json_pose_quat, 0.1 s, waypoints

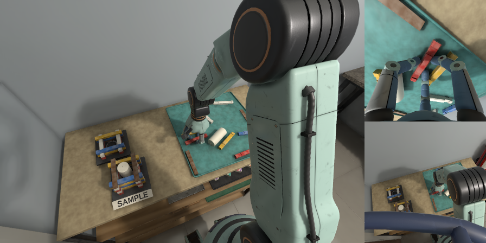R 401 -26 915, 0 0 -100, 100 3 0, 28, tips 0 -20 147, 19 11 147, -20 12 147. Base. Head -22 51. Camera 43 182 1533, 59 -23 -77, -37 -93 0
{"arm": {"position": [0.401, -0.026, 0.915], "rotation": [0.001, 0.696, 0.718, 0.001], "gripper": 0.028, "thumb": [0.000, -0.020, 0.147], "index": [0.019, 0.011, 0.147], "middle": [-0.020, 0.012, 0.147]}, "base": [0.000, 0.000, 0.000], "head": [-0.378, 0.886]}

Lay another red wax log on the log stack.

{"arm": {"position": [0.402, -0.026, 0.916], "gripper": 0.019, "thumb": [0.000, -0.019, 0.147], "index": [0.017, 0.010, 0.147], "middle": [-0.015, 0.009, 0.147]}, "head": [-0.365, 0.869]}
